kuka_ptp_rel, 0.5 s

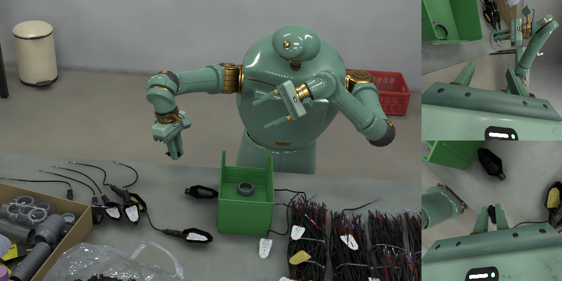R joints 139 44 -82 55 158 -143 14, 699 -372 873, 1 22 -98, 85 -52 -10, 17. L joints 117 9 -48 94 106 -82 92, 608 -124 974, 20 -86 -46, -35 -50 79, 67. Torso joints 8. Camera 2140 -228 1875, -84 -3 -55, -6 100 4

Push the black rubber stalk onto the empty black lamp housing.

R: PTP_REL {A1 5.28, A2 7.21, A3 -0.58, A4 18.01, A5 -0.70, A6 20.62, A7 29.23}
R: GRIP(0.0)
L: PTP_REL {A1 1.16, A2 -11.80, A3 -2.58, A4 -13.13, A5 -7.42, A6 4.82, A7 -5.03}
L: GRIP(36.0)
